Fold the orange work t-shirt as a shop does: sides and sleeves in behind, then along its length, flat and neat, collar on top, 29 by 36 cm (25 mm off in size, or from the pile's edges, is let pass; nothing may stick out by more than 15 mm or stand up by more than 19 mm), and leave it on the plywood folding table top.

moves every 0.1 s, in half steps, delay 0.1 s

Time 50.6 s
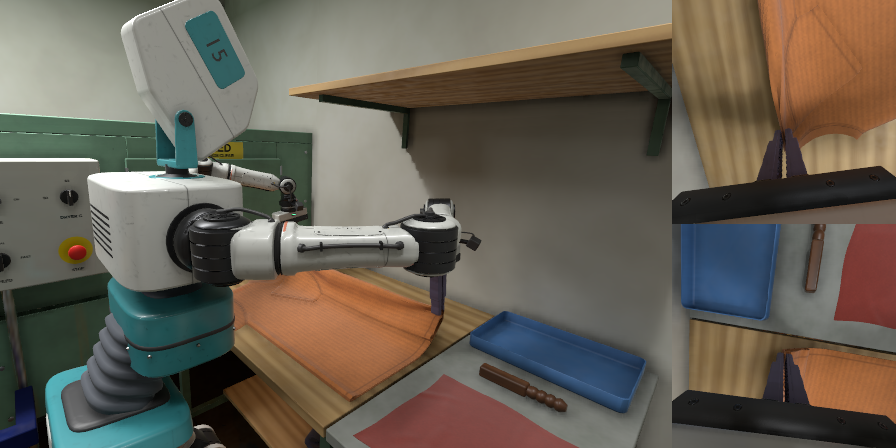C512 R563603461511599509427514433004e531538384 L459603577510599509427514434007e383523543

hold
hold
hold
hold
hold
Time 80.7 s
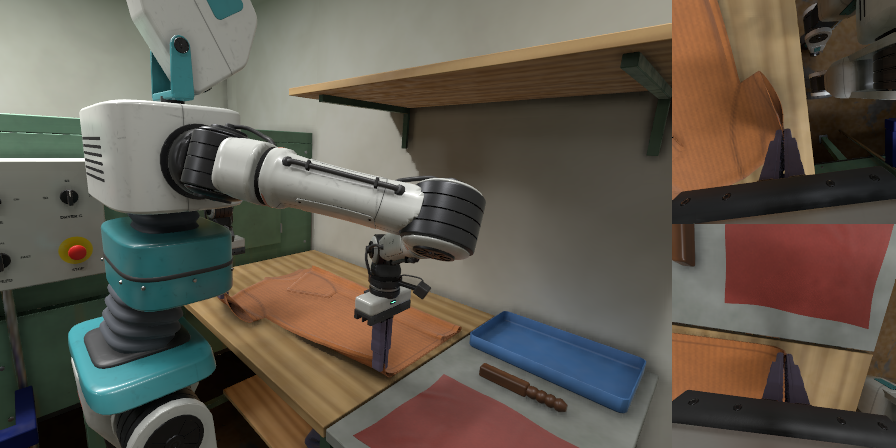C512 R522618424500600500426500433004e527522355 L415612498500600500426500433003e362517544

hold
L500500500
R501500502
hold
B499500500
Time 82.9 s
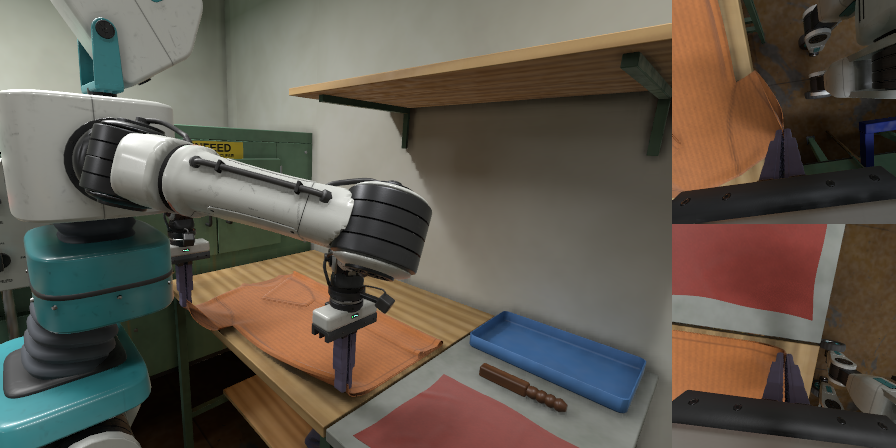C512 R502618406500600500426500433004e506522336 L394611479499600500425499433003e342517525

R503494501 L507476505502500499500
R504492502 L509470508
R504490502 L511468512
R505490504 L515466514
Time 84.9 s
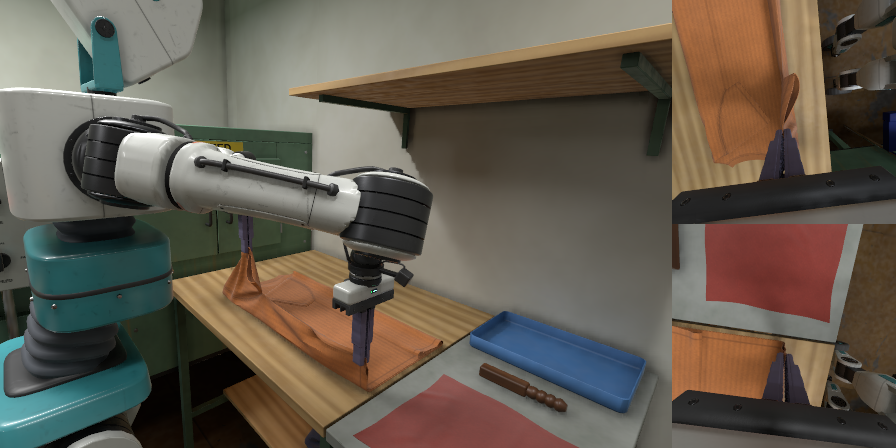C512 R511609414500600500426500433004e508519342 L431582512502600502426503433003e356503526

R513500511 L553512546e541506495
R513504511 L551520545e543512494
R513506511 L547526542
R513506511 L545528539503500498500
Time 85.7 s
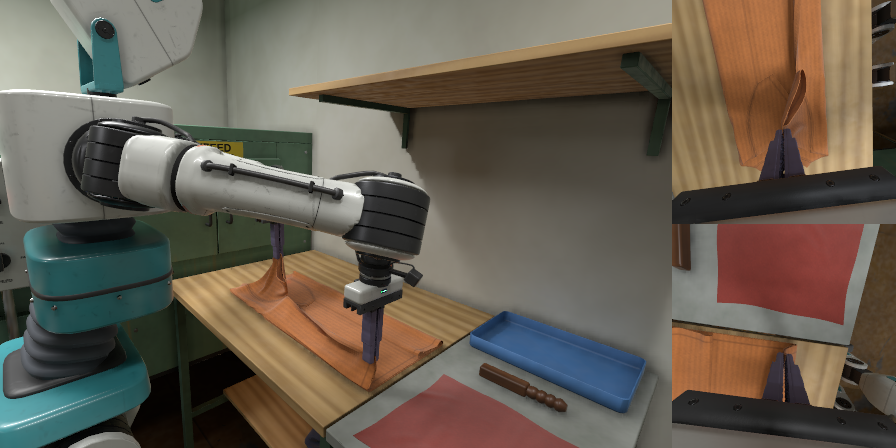C512 R517611419500600500426500433004e509521348 L452593530503600503426505433003e375508523

R508510507 L527538524503500498500
R508510507 L522536519
R507508505 L519536517
R505508504 L518534515
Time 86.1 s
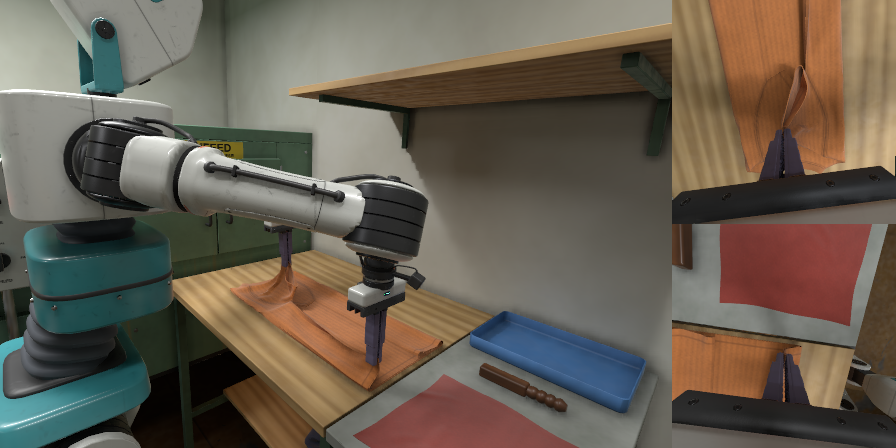C512 R518613421500600500426500433004e509522350 L457601535504600504426506433003e382514520

R505508504 L513532511
R505508504 L511528507501500497500
R504506502 L508522507
L505512504
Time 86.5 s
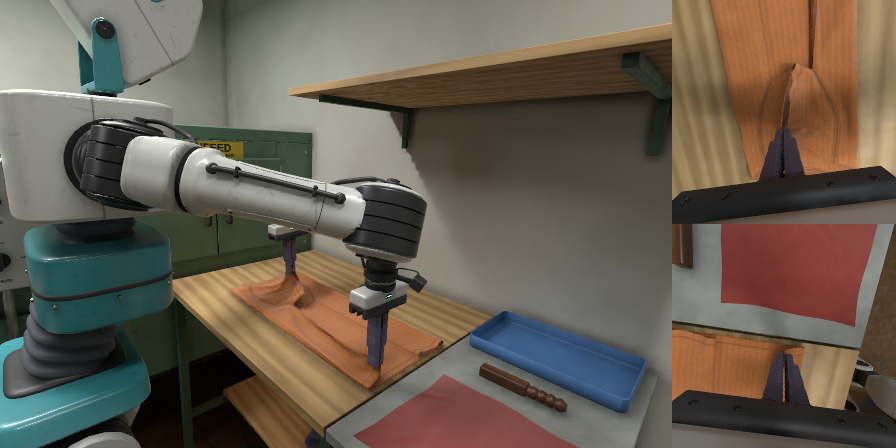C512 R519615422500600500426500433004e509523351 L460608538505600504426507433003e387518518

hold
hold
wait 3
L501500502
hold
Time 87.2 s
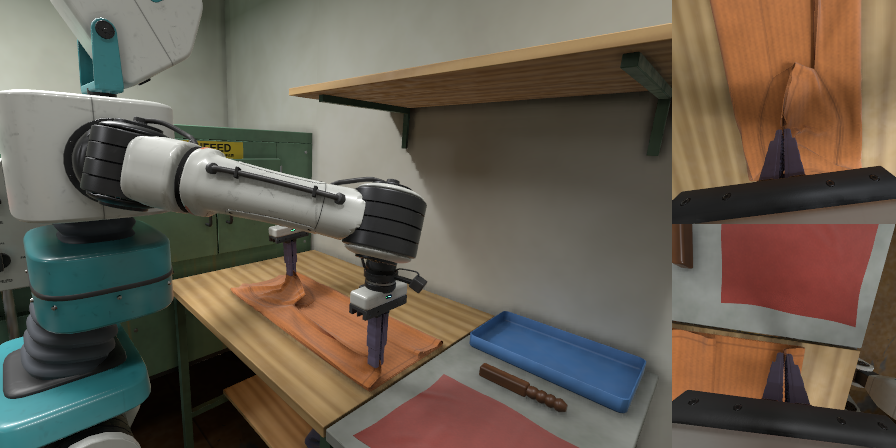C512 R519615422500600500426500433004e509523351 L460609538505600505426507433003e387519517

hold
hold
hold
R501502502498500504500 L503502501
R504504502493500508500 L504506502
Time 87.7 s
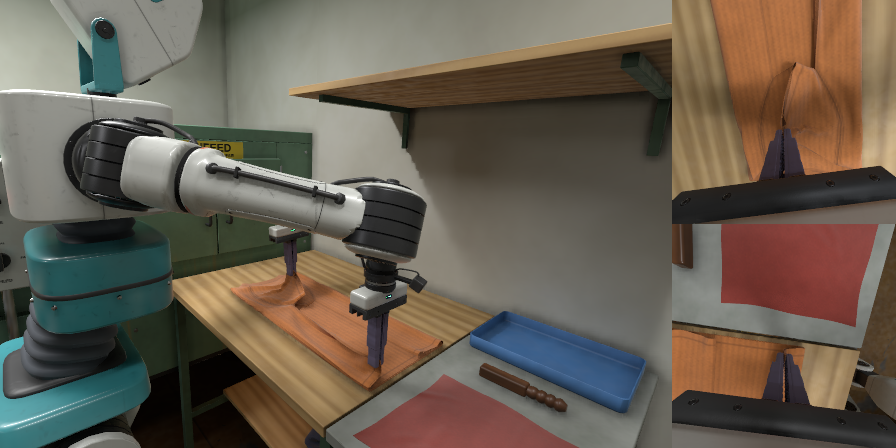C512 R519615421500600499426499433004e509523351 L461609538505600505426507433003e387519517

R505506504489500513500 L504512502
R505508504487500514500 L504514502
R505508504486500515500 L505516504
R505506504485500518500 L505516504
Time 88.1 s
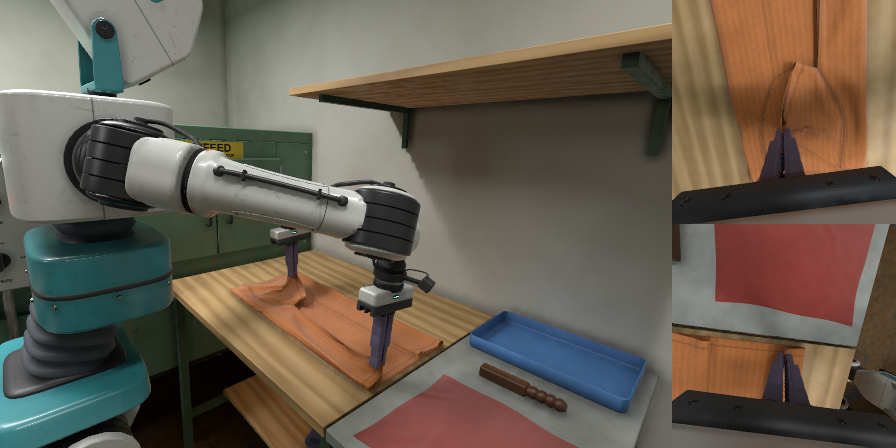C512 R520616422490599491426486434004e509524359 L462611539505600504426507433003e389521516

R506508506483500519500 L505518504
R506508506483500519500 L505518504
R505508504483500519500 L505516504
R506508503482500517500 L505516504
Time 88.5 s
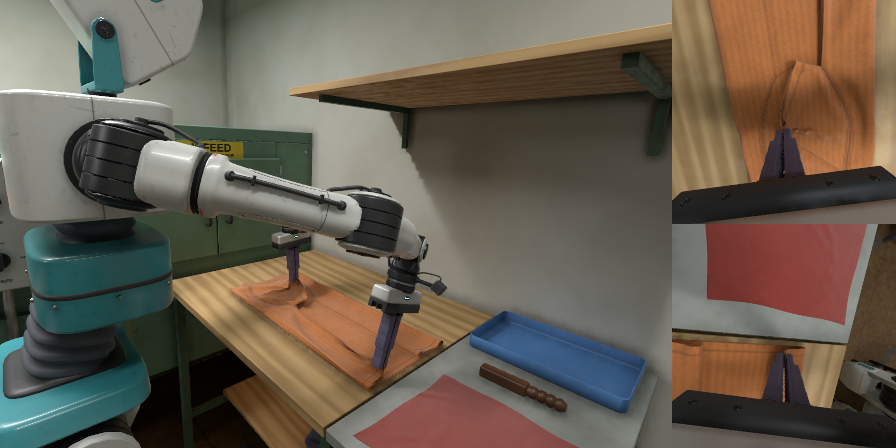C512 R522618424475594478430467437004e507528373 L463615540505600504426507433003e391523514

R505508504486500512500 L504514502501500502500
R506506503490500510500 L502512503499500503500
R504506500492500509500 L501510502
R500504500493500504500 L503510501
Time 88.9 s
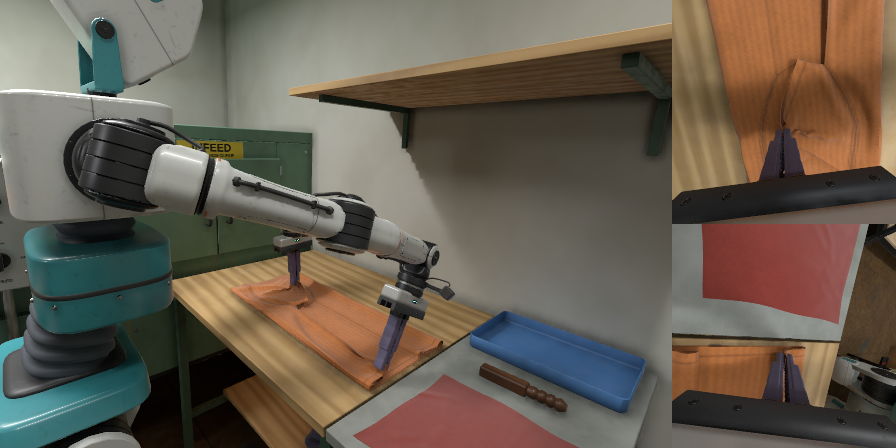C512 R522619424465588469435453441004e499533392 L463618540504600504426506433003e394526512

Re469508543 L502508503
hold
R499502498500500500500
hold
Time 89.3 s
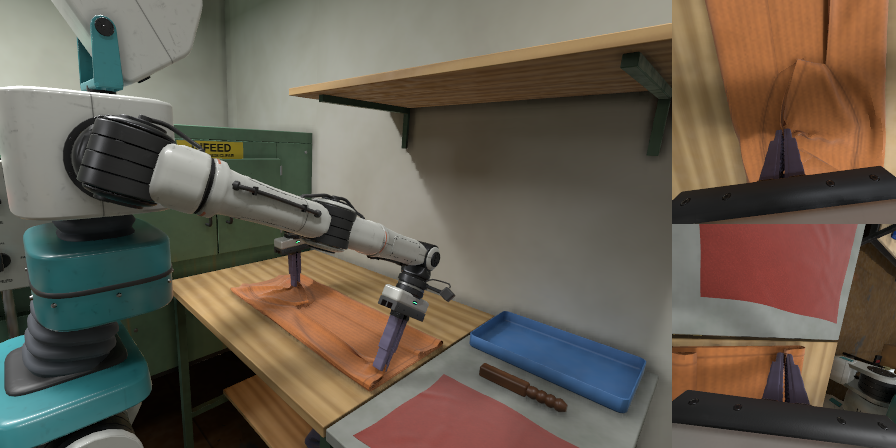C512 R522620424464587467435451442004e492535402 L464620541504600504426506433003e396527510

hold
L500500500498500501500
R502498499500500500508 L500498500498500501514
R503498501502500499500 L501500502500500500509
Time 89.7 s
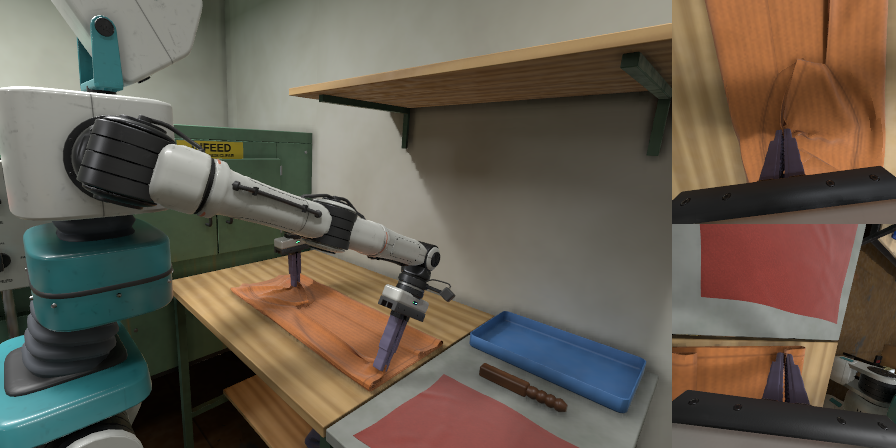C512 R522620424464587467435451442004e493535401 L464620541504600503426505433003e396527510

R500498500502500496516 L504500502500500500519
R499494498505500493500 L505500504502500499500
R499494498508500493518 L507500505503500498515
R501494502506500494500 L508500507502500496500
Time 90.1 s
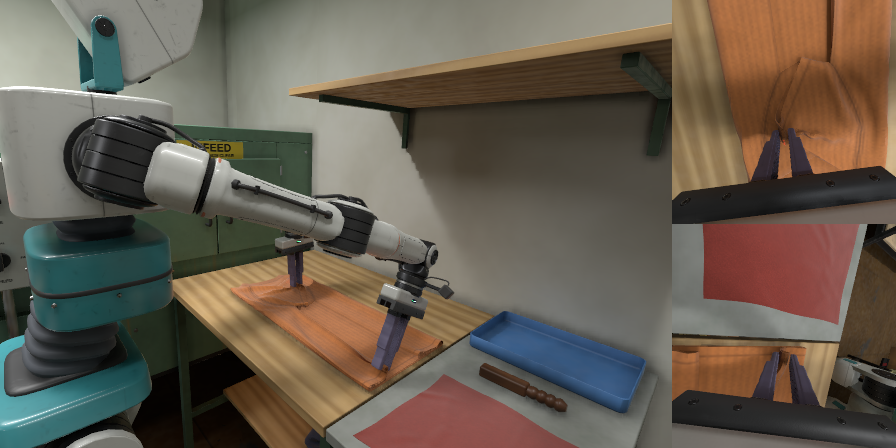C512 R523619424467590470433456440028e499534391 L464620542504600504426506433012e397527509

R503496505506500494500 L508500507502500496522
R505498504506500494500 L506500506502500496500
R505498504506502494500 L505498504502500496500
R506498506506500494500 L506498506502500496500
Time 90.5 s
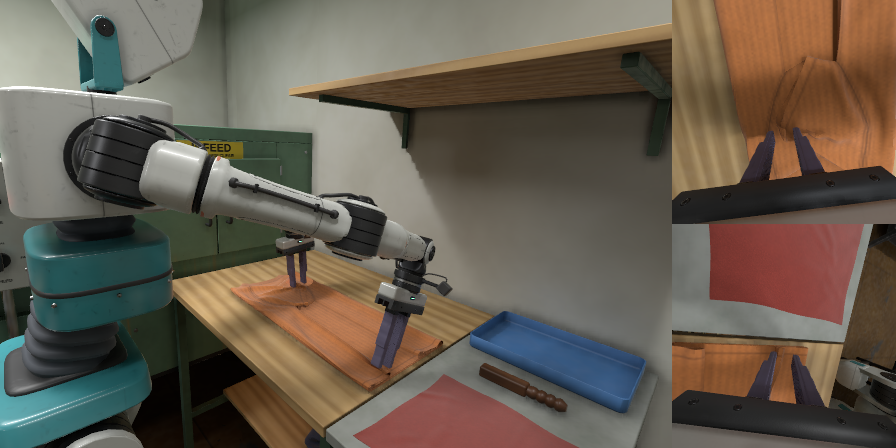C512 R523618425472592474432461438028e503532384 L466620543507600506426509433034e397527509

R508496507506500494505 L507498508503500498500
R511496512508500493500 L510496510504500495500
R514496513508500491500 L516496512506500494500
R517496513510500490500 L518494515506500494500
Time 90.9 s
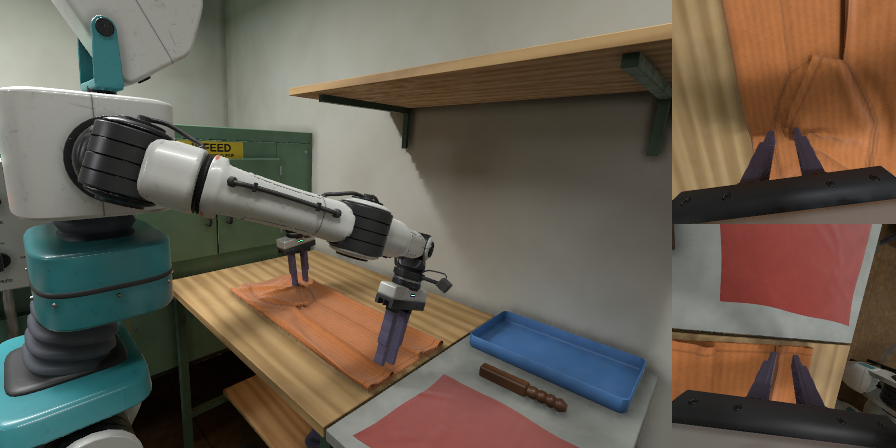C512 R525618427477595479430469436031e504531380 L468619545510599509426514434034e397527510

R518492515510500490497 L518492515505500493500
R517486513508500491500 L517486513505500493500
R512478514508500491500 L513480511504500495500
R508470507508500491507 L507470508
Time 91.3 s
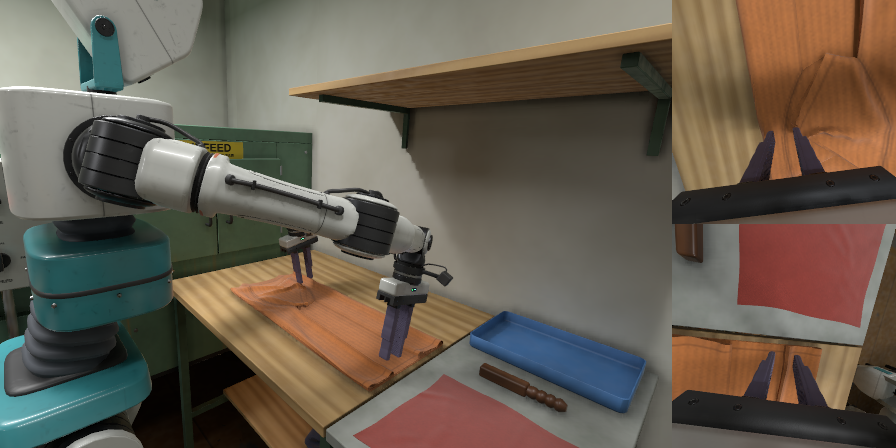C512 R529616430483597485428478435033e506529376 L471617548514598512427519434034e397526509

R504462502508500491500 L501460502498500501500
R500456500510500490500 L495454496498500504500
R496452498511500487500 L491448492497500506500
R495464496508500491500 L490462490496500505500
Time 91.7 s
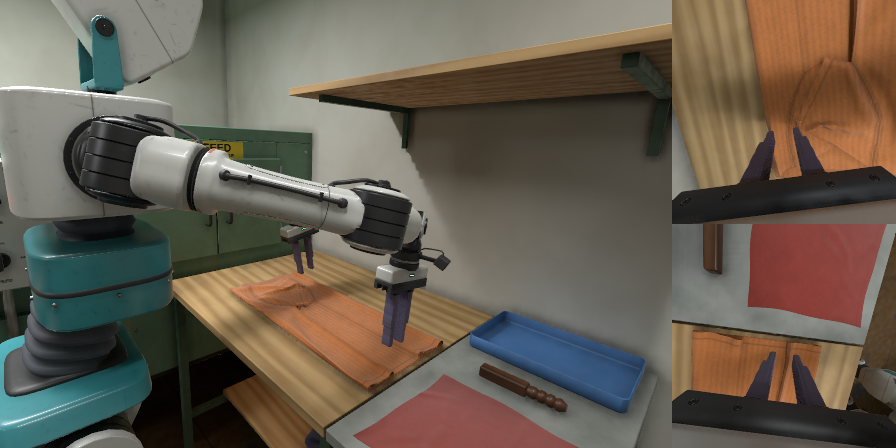C512 R530606431493600493426490433030e508525368 L472607548513598512427518434034e396522511

R498484497 L494484494497500502500
hold
hold
hold
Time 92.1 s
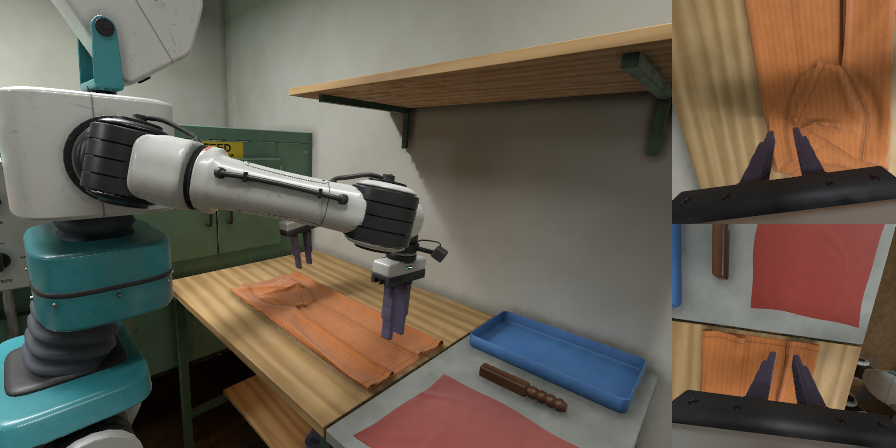C512 R529603430496600496426494433030e509522362 L470604547512599511427516434034e395519513

L500500500
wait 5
Re500504500 Le498502501
Re502510499 L500498500e498506504
Re502514496 Le496508505
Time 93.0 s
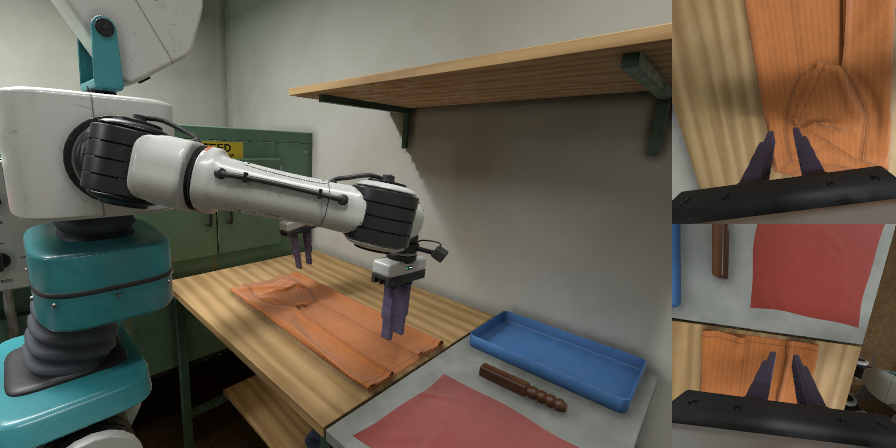C512 R529603430495600496426494433030e509523362 L471604547512599510427516434034e395519513

R500498500e502516496 Le494512506
Re503518498 Le494514506
Re503522498 Le496516505
Re502522496 Le496518505
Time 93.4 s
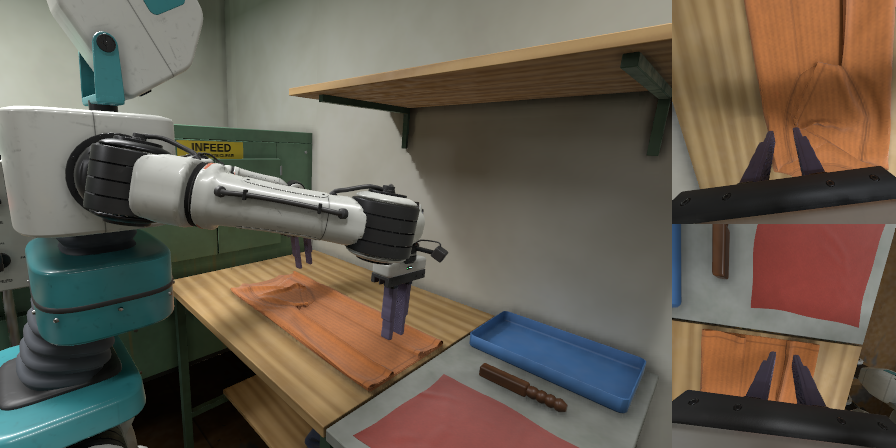C512 R529603430496600496426494433030e510526362 L471604547512599510427516434034e394521514

Re502522499 Le496518505
Re502522499 Le497518502
Re502520499 Le498516501
Re502522499 L500502500e498518501
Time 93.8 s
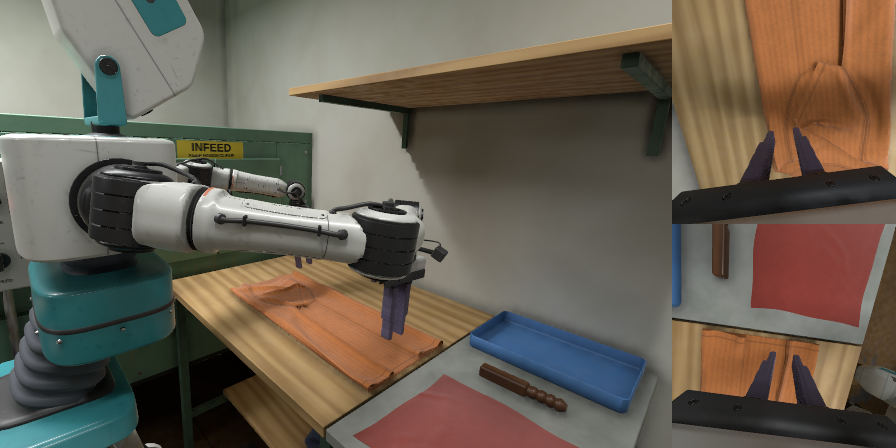C512 R529603430496600496426494433030e510531361 L471603547512599510427516434034e393525515

Re501520502 Le498518504
R500502500e500514500 Le498512501
Re501508502 L500502500e500506500
hold
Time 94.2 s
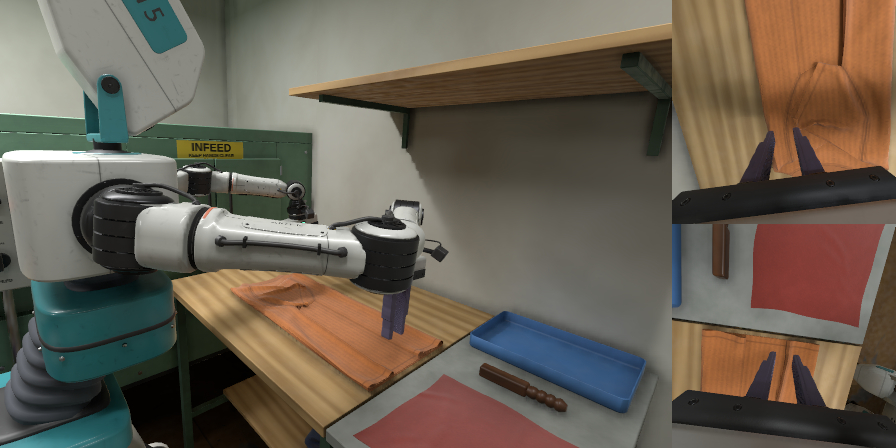C512 R529603430495600496426494433030e510535361 L471603547512599510427516434034e392529515

hold
hold
hold
hold
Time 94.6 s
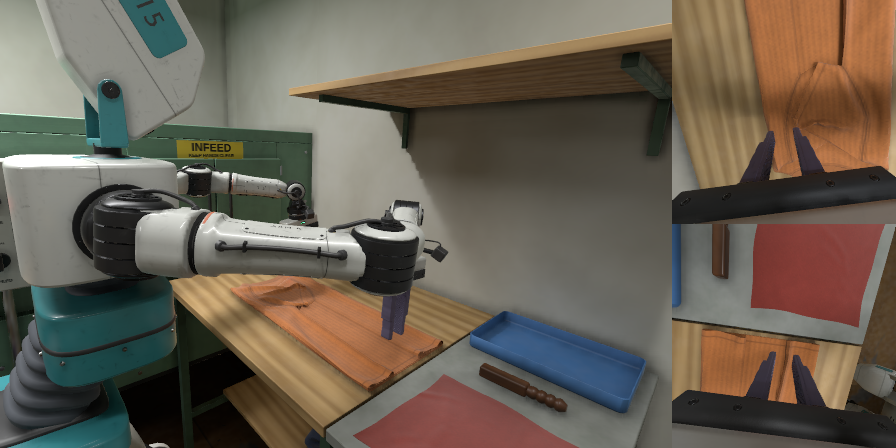C512 R529603430495600496426494433030e510536361 L471603547512599510427516434034e392529515

R490502506499496498504 L502502496499496498504
R480502514500490496500 L506502490496490498503
R476502518500488496500 L507502489496488498500
R476502518500486496503 L508502486496486498504
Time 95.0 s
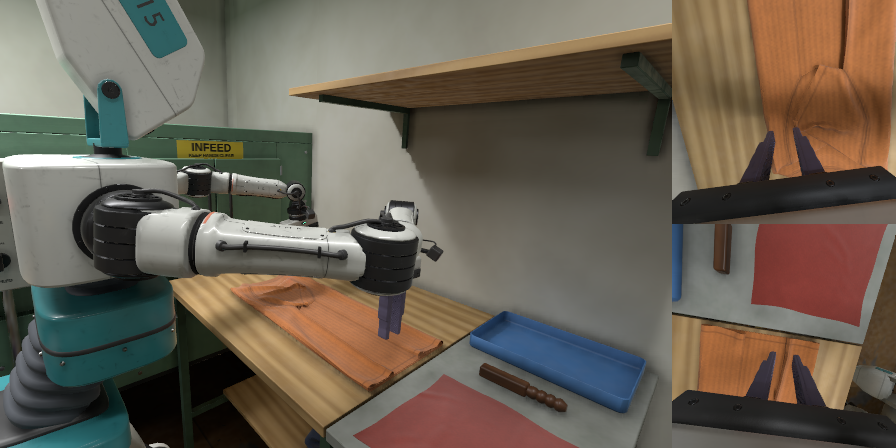C512 R527603432497600496428495430030e510536362 L471604546512599510429516431034e392529515

R472502520500486496500 L510502485496484498500
R469502522500484496500 L512502484495484496503
R468502525501482493500 L512502481495482496500
R465502527501482493500 L512502481495482496500
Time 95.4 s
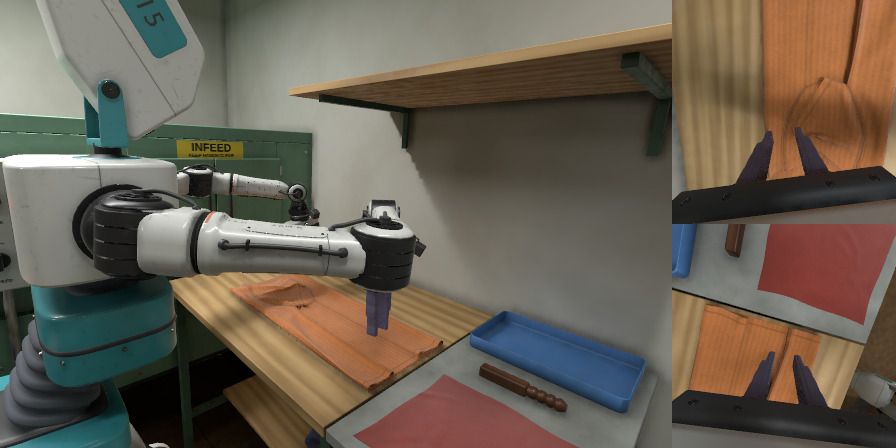C512 R521603436501600495437497423033e510536365 L473604543514599508438515423040e393530515

R463502528500482496505 L514502480494482494500
R463504528500480496503 L514504480494480494500
R461504529501478493500 L514504480494478494500
R459504530501478493505 L515504478494478494504
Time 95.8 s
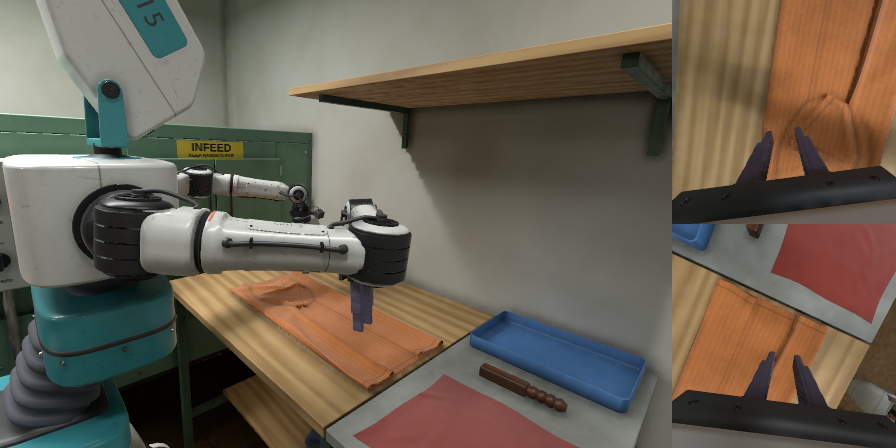C512 R513604442507600496449500414033e510536370 L476605539516598506451514414040e393530515

R458504531501478493500 L515502478494478494500
R456504532501478493500 L515504478494478494505
R454502533501478493500 L515504478493478495500
R455502535500476491500 L516504479493476495500
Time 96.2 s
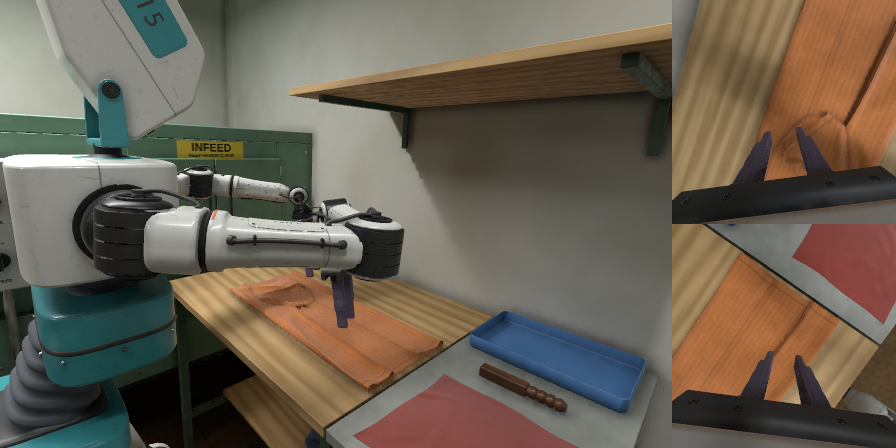C512 R503605449513599498464503407038e508537376 L480606534520598505468512406045e394531514

R455504535498476492500 L516504479494476494500
R453504535501476493503 L513504479494478494503
R453502535501476493500 L513502479494478494500
R453502535500476491500 L515502478494478494500
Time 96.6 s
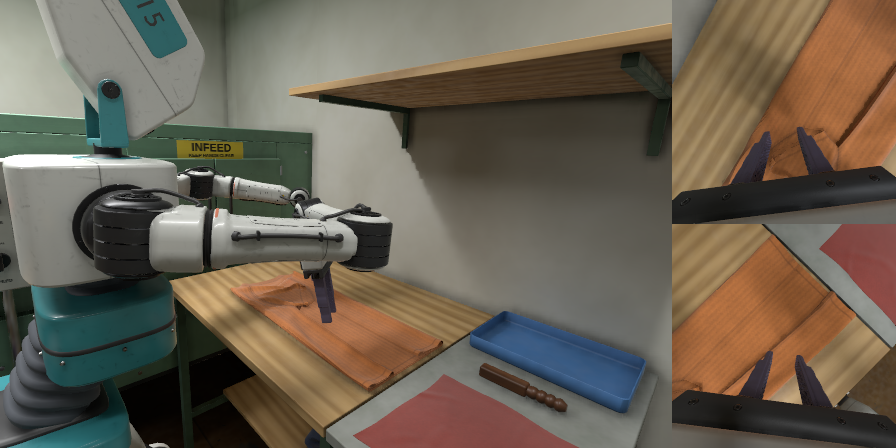C512 R493606457520598501483504402041e506537386 L483607529523597504486508401048e394531514

R453504535500476491500 L515504478493478495500
R453504535501476493500 L516504479493478495503
R453502535501476493500 L516502479494478494500
R453502535501476493503 L514502480495480496500
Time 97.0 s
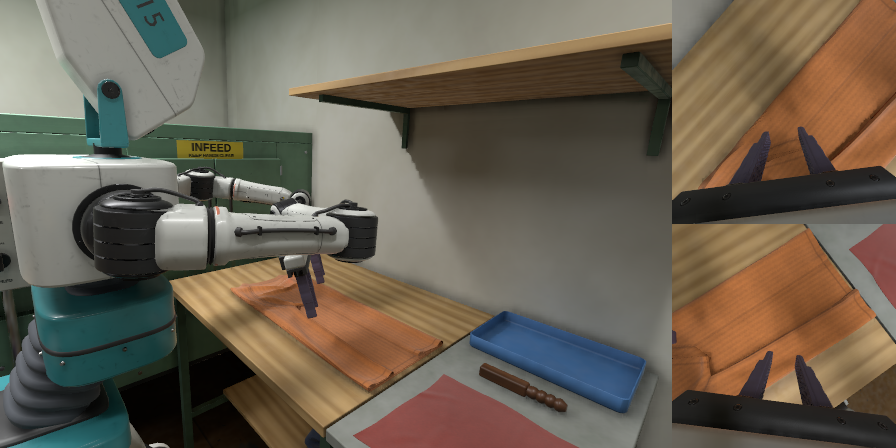C512 R483606464525597504499505400041e501537396 L486607525526597504501504400051e395532513

R453502535501476493500 L513502483495480496500
R453504535501476493504 L513502483494482494500
R455504535501476493500 L511502482494482494500
R454502533501476493500 L510502485495482496504
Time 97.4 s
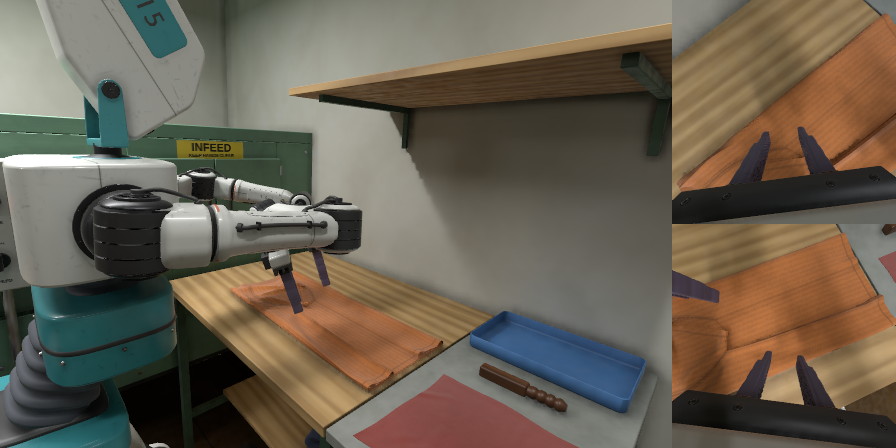C512 R473607471530595509518504402045e495536405 L490608521529596505517499402051e396532513

R456502532501478493500 L511502487496486498500
R459504533501478493500 L510502485496486498505
R460502532501480493506 L509502488498488497500
R459502530501480493504 L507500489498490497500
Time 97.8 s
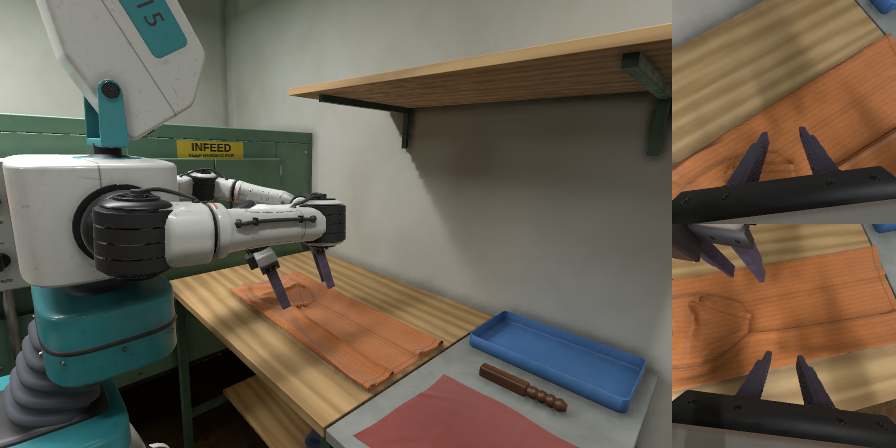C512 R461608480533593516538502408045e489536413 L492608517531595505531495405056e397532512

R461502529501480493500
R463502528499482494500
R465502527500482496500
R468502525502484495500
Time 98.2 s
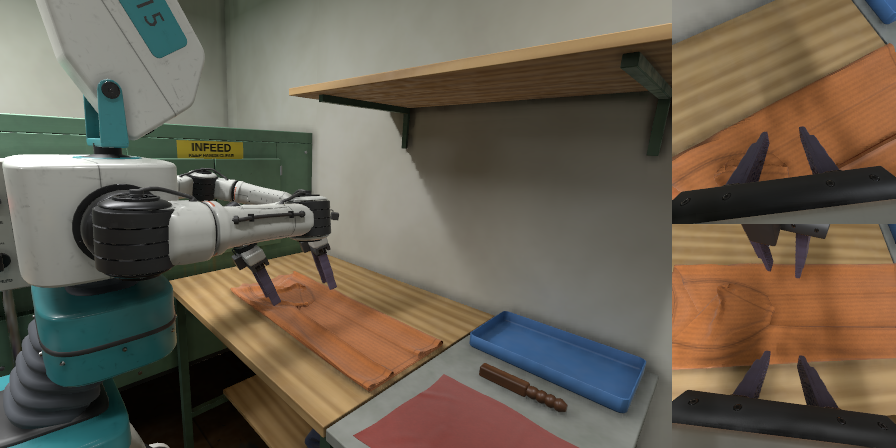C512 R453608486536591521551499414049e481535420 L493608515532594506535494407056e397532512

R472500523502484495500
R472500520500486496503
R474502519500488496500
R478502517501488497500
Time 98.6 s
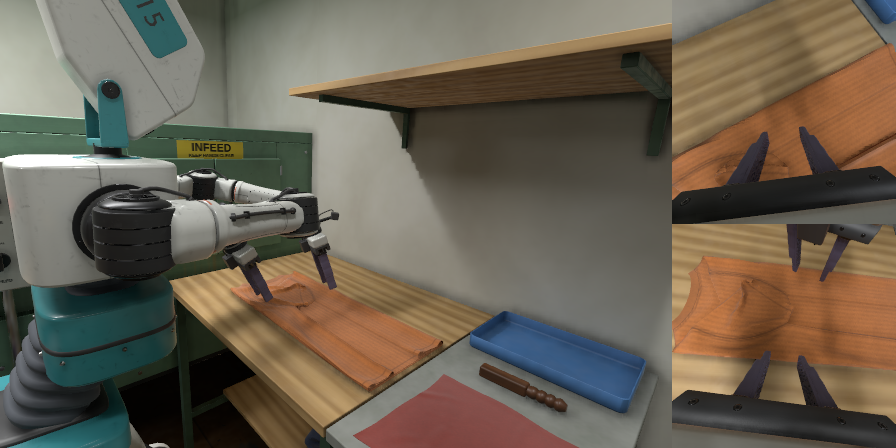C512 R446608491537590525561497421049e476535424 L493608515532594506535494407056e397532512

R487500510
hold
hold
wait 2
B501500504
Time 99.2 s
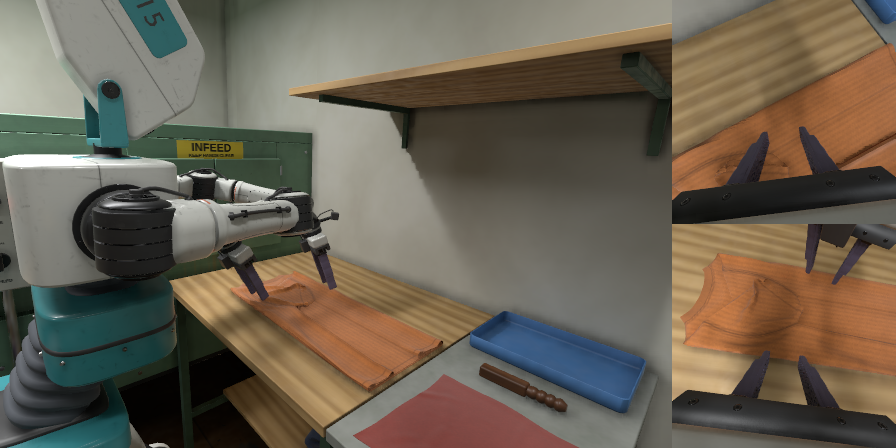C512 R443608493536589527565497424052e473535426 L493608515532594506535494407056e397532512

B501500516
B500500533
L497500502 B499500548
R496500500 L497500502499498498500 B500500558
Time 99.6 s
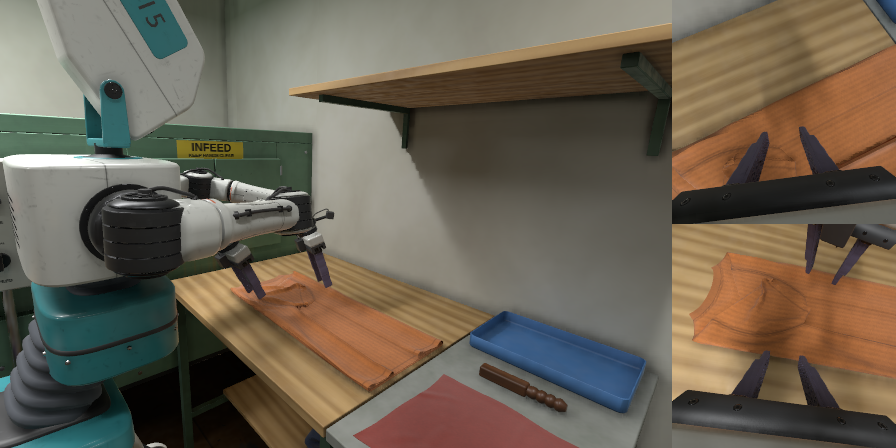C512 R438608496535589529569497428052e472535430 L487608521532594507540494409056e391532513

B500500563
L500502500 B500500564
B500500561
B500500552
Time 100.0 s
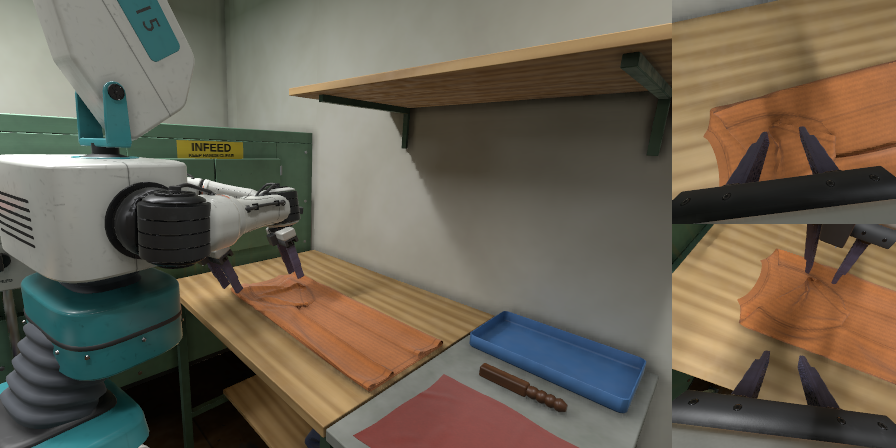C512 R417609505529589535581497442052e463535446 L461608539531594513557493418056e368532512

B500500538
L502500499 B500500522
R503500501 B503500507
L503500498 B513500500
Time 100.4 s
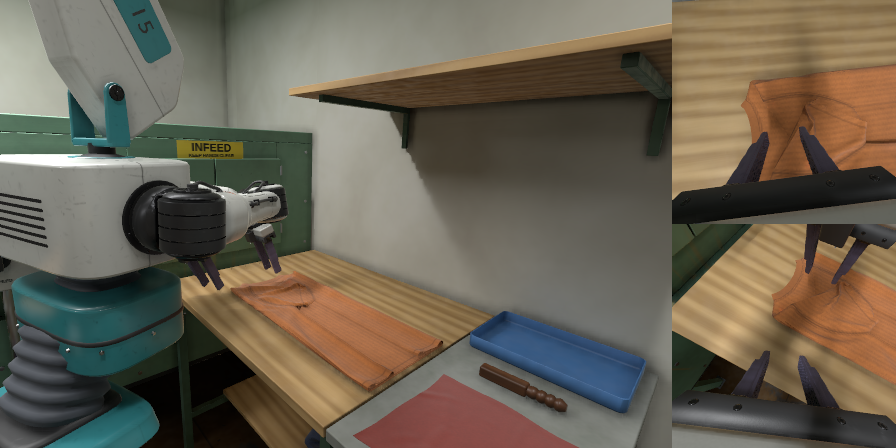C512 R403609508524589538588496453052e456535456 L443608547529594517567493426056e354532510

R503500501 B528500499
B542500500
B550500500
R501502502 B550500500
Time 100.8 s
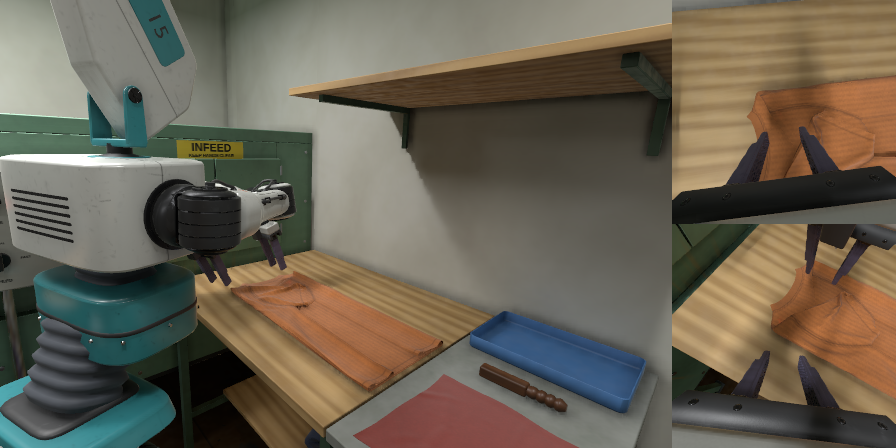C512 R409608518524589539588497453052e462535466 L448608557529594517567493426056e359532519

B542500500
B529500500
B513500500
L499496498
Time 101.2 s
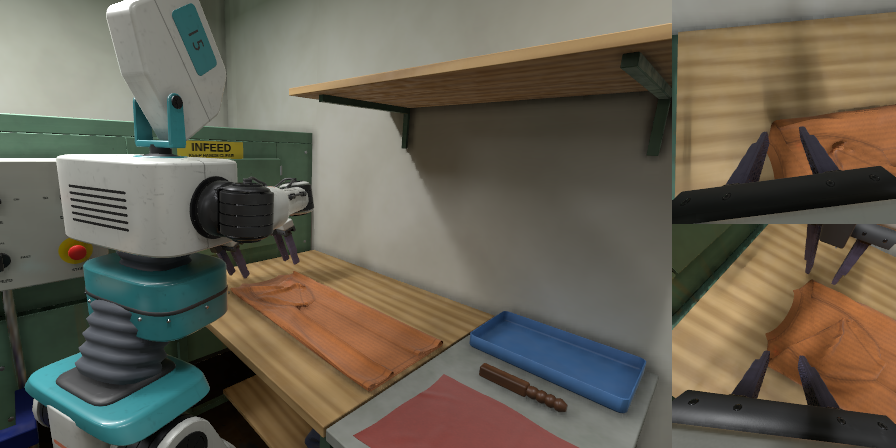C512 R417609534524589538588497453052e470535483 L456609573529594517567493426056e368532536

hold
hold
hold
hold
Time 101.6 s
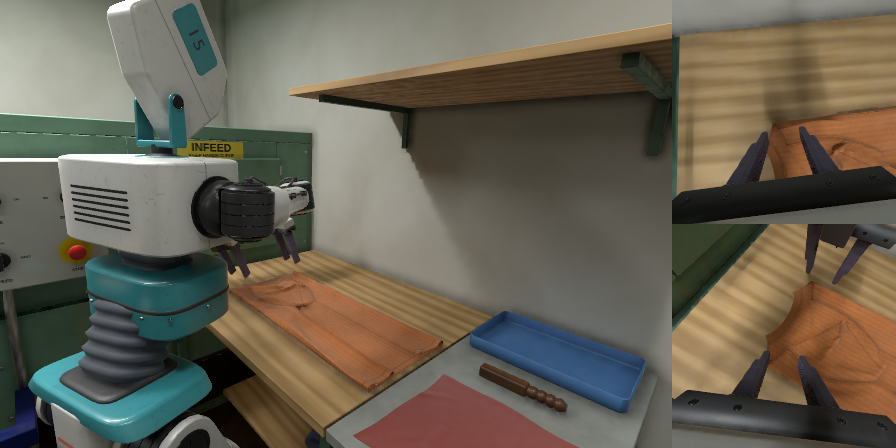C512 R418608535524589538588497453052e470535483 L457608574529594517567493426056e368532536

hold
R498518505499500498500 L501518502
R497536511498498497500 L499538503
R493540513 L499544503
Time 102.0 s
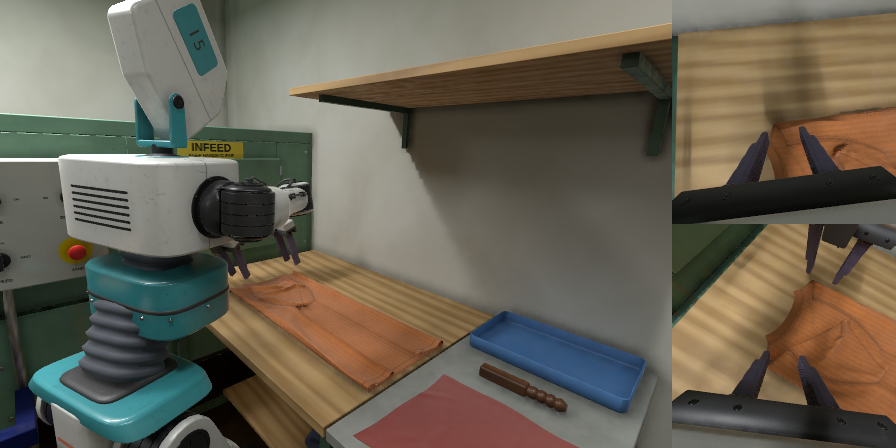C512 R417610536525589538588496453052e469535483 L457610574529594517567493426056e369533536

R493538513499500498500 L500540504
R496534509 L500536504
R497532506499500498500 L500532504
R498526505e492520498 L499526503
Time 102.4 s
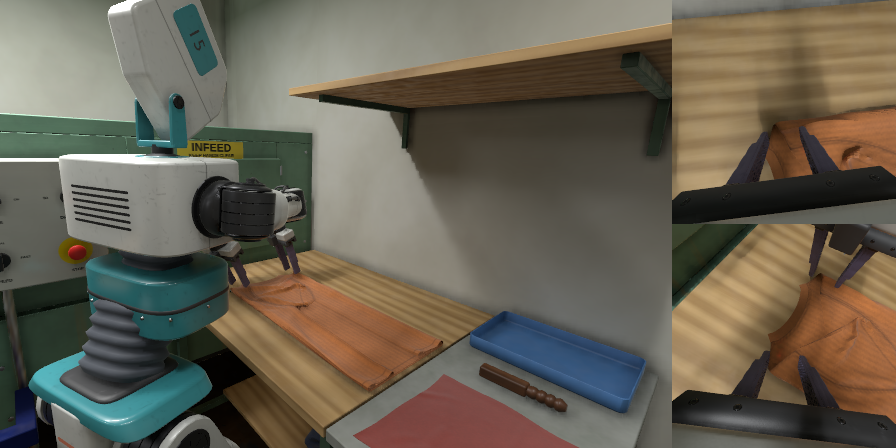C512 R416619538526589537588494453052e465540483 L457619575529594517567493426056e370538536

R498518501e498524497 L500520500
R499512498e501520497 L500514500
R500510500e502518496 L500510500
R501508502e501514497 L500508500
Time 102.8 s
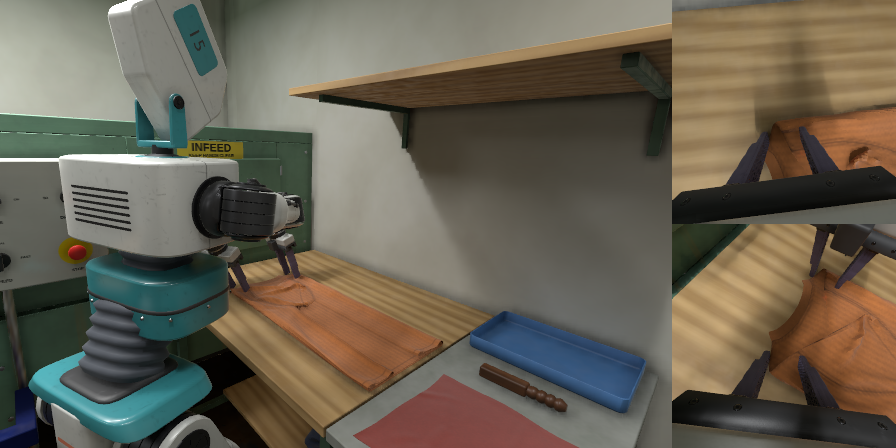C512 R416623539527589537588493453052e464544483 L457624575529594517567493426056e371541535

R500506500 L500508500
R500506500
hold
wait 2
R500506500500500500496 L497508499498500501496
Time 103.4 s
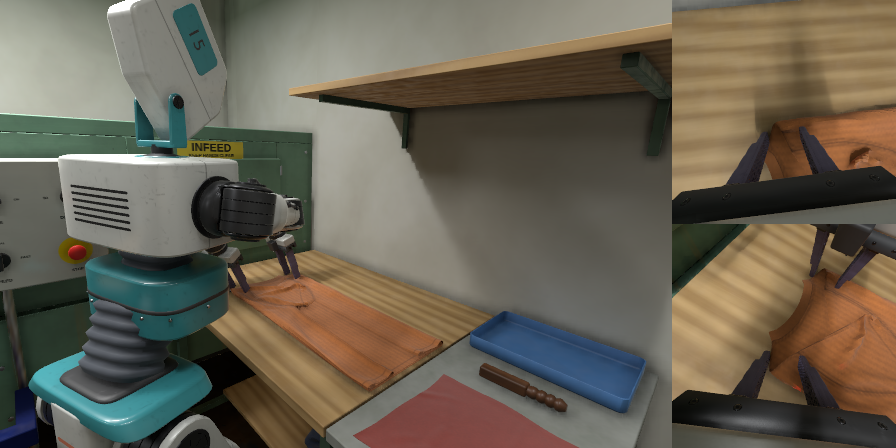C512 R416624539527589537588493453052e464546482 L457624575529594518567493426056e371541535

R501506502e501512497 L498508501
Re501514497
R501506502
hold
